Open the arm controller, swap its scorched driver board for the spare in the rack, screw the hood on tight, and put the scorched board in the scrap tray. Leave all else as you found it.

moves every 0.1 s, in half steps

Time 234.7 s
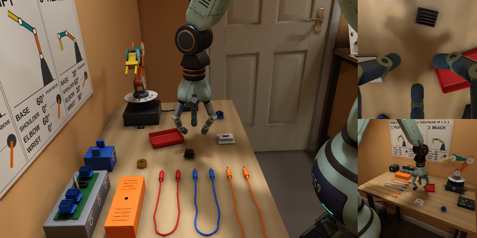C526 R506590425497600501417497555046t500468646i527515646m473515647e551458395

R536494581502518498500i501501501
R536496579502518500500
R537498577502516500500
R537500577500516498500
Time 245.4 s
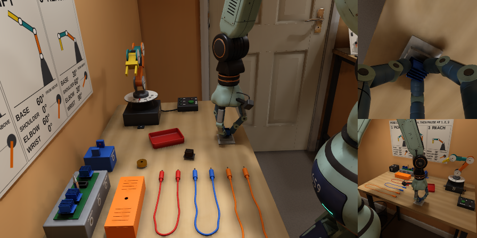C526 R530599432497600500400497503018t500482645i515508645m486508646e555458402

R500502500i492499497
hold
hold
R500498500
hold
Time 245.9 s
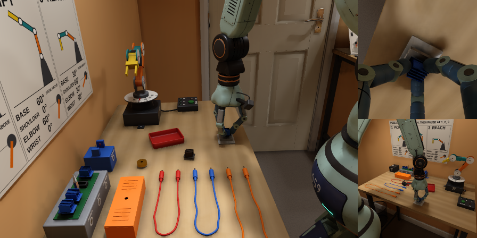C526 R530599431497600500400497503018t500482645i515508645m486508646e555458402

R502498502
R500498500
R500498498
R500500498
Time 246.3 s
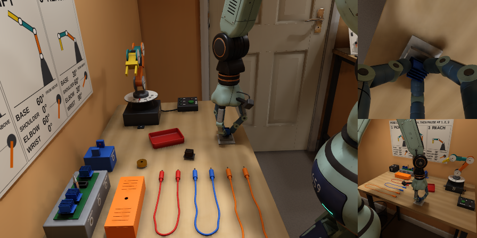C526 R530599431497600500400497503018t500482645i515508645m486508646e555457402

hold
R500502500
hold
R500502500
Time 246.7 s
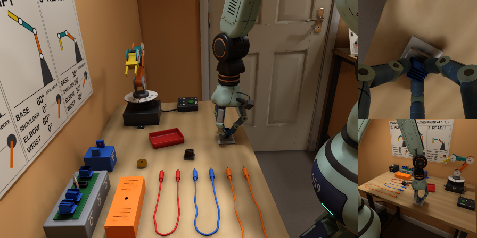C526 R530599431497600500400497503018t500482645i515508645m486508646e555457402

hold
R500502500
hold
R500502500
R500502500
R500504500
